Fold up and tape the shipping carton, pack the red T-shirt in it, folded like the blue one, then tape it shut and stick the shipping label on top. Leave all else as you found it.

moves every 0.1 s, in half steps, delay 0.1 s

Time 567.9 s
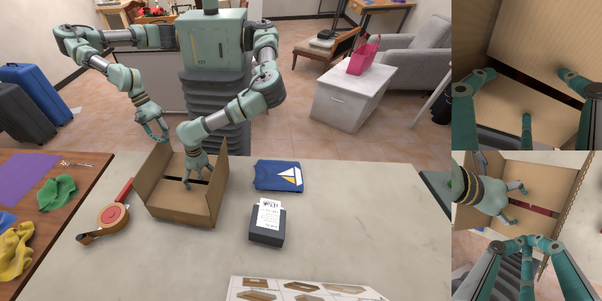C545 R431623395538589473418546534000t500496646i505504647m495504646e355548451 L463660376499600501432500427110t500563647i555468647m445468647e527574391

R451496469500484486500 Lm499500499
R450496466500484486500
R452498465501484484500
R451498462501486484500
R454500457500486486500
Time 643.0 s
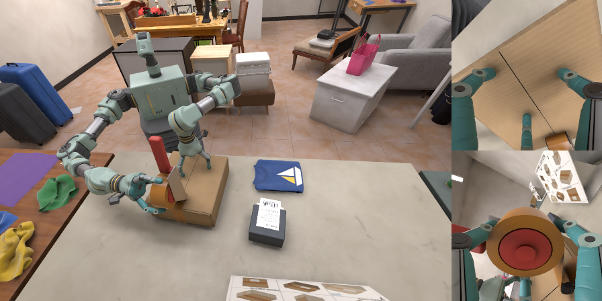C545 R443631343598500480501600506100t500441647i550527647m448525647e329639396 L455658391499600500598501481111t500563647i555468646m445468647e495601450

R504498515i472474494 Lm502499500
R504498512
R504498512496500499500 Lm503499500
R505498511
R503500509
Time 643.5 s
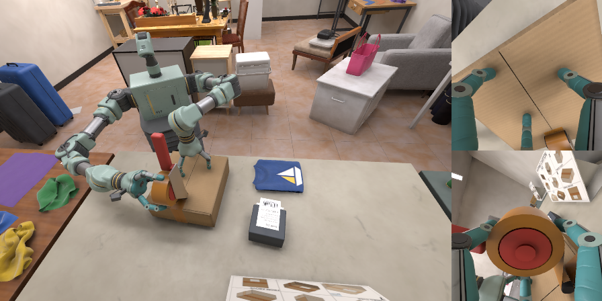C545 R443631345598500480501600505100t500441647i551526647m449526647e328639396 L455658391499600500598501481111t500563647i555468646m445468646e495601450

R502500508497500501500
R502500508 Li498500501
hold
R503500507
R501500506497500501500
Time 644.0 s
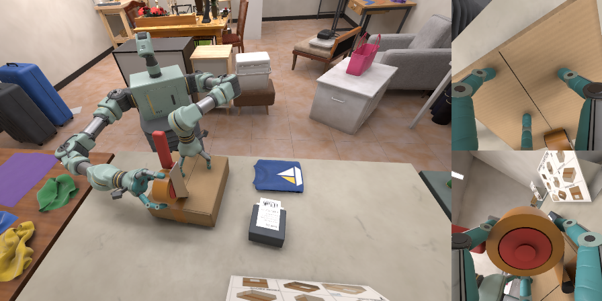C545 R443631346598500480501600503100t500440647i551526647m449526647e327639396 L455658391499600500598501481111t500563647i555468646m445468646e495601450

hold
hold
Lt500501500m504499501
R501500503499500502500
hold
hold
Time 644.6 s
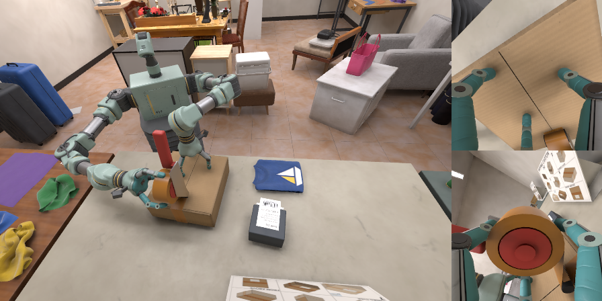C545 R443631347598500480501600503100t500440647i551526647m449526647e327639396 L455658391499600500598501481111t500564647i555468647m445468647e495601450

hold
L502504504500500500500
L502508504
L505506503499500502500i498501501
L508502503498498503500
L509498501495496507500
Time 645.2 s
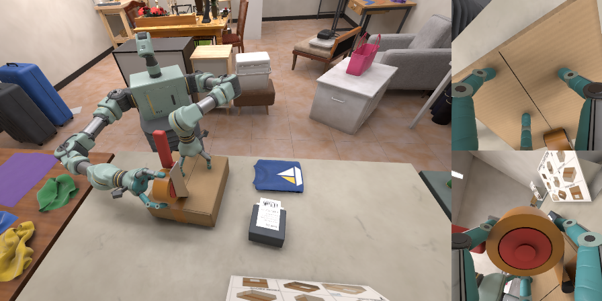C545 R443631347598500480501600503100t500440647i551526647m449526647e327638396 L455658391498600500598502481110t500564647i555468647m447467647e495601450

L513492499495494511500m499501500
L514486497494492515500m498501499
L517480497494490520500i500500499m497501499
L517476497493488524500i501499499
L519476496494486527500t500499500m499500500
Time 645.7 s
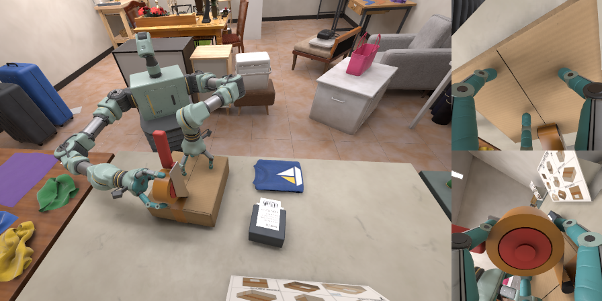C545 R444631347598500480501600503100t500440647i551526647m449525647e327638396 L457655390487599495598512487110t500564647i554469647m445468646e501603453

L519478496491484530500
L521480497492484533500i501500500
L523482499494484534500
L526482498492482536500
L527482499494482537500
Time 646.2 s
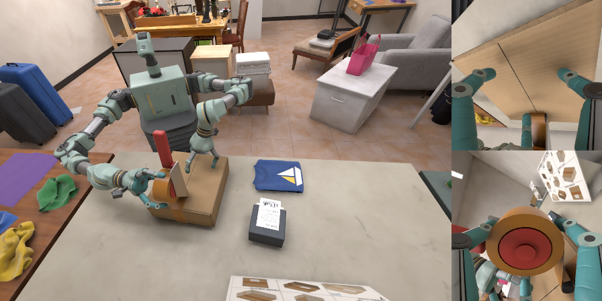C545 R444631347598500480500600503100t500440647i551526647m449525647e327638396 L461651389465593487594534497111t500563647i555468647m445468647e511610459

Rt499533496i471477494m533476492 L529482500493482539500
L530482501496484538500
L532482503497484539500
L531484504497484539500
R501500503 L531486504497486539500
